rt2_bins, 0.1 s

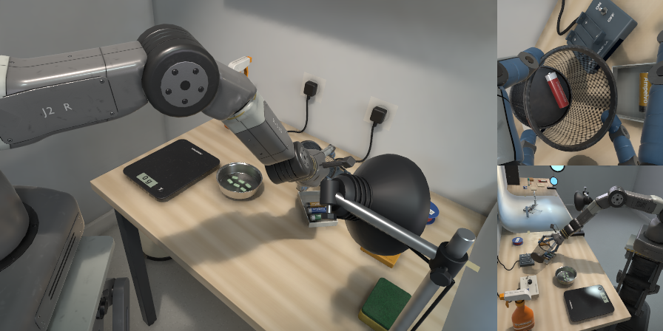R 319 -559 857, 61 -53 -58, -28 55 -79, 71, tips 0 -46 123, 84 0 118, 0 38 122, -76 0 122. Camera -284 -302 1357, 78 -11 -62, -9 -99 7

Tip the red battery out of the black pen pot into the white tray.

0 136 128 122 128 117 127 141 128 128 128 128 128 128 128 128 128 128 128 128
